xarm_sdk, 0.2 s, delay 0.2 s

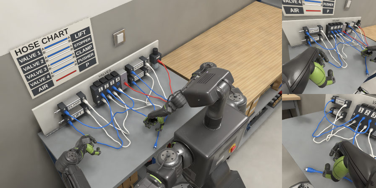R 320 40 61, -20 39 -90, 91 41 -2, 14, tips 17 26 106, 17 68 107, 7 43 74, -10 40 66, -21 39 59. L 360 345 180, -17 -65 -74, -97 25 0, 14, tips 17 -26 106, 17 -68 108, 6 -43 74, -10 -40 66, -22 -39 60. Base. Camera -284 616 1147, 55 -46 -70, -67 -74 -4
right.set_servo_cartesian([320.2, 40.1, 61.2, -178.6, -26.1, 113.6])
right.set_gripper_position(127)
right.move_thumb(17.5, 26.3, 106.3)
right.move_index(17.3, 68.1, 107.5)
right.move_middle(6.6, 43.2, 73.7)
right.move_ring(-9.7, 39.9, 65.9)
right.move_little(-21.5, 38.8, 59.4)
left.set_servo_cartesian([359.6, 344.9, 179.8, -179.7, -42.4, -105.0])
left.set_gripper_position(127)
left.move_thumb(17.1, -26.0, 106.1)
left.move_index(17.4, -67.6, 107.8)
left.move_middle(6.5, -43.1, 74.3)
left.move_ring(-10.0, -40.2, 66.1)
left.move_little(-21.7, -39.4, 59.8)
base.move(0.0, 0.0, 0.0)

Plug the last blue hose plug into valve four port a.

right.set_servo_cartesian([277.5, 49.8, 45.5, -179.9, -26.0, 120.4])
right.move_index(17.3, 67.9, 107.4)
right.move_middle(6.6, 43.9, 73.0)
right.move_ring(-9.7, 39.8, 65.9)
right.move_little(-21.3, 38.8, 59.4)
left.set_servo_cartesian([359.3, 344.8, 179.7, -179.7, -42.4, -105.0])
left.set_gripper_position(129)
left.move_thumb(17.0, -25.8, 106.2)
left.move_index(16.9, -67.8, 107.1)
left.move_middle(6.5, -43.1, 74.4)
left.move_little(-21.5, -39.4, 59.9)
base.move(0.1, 0.0, 0.0)
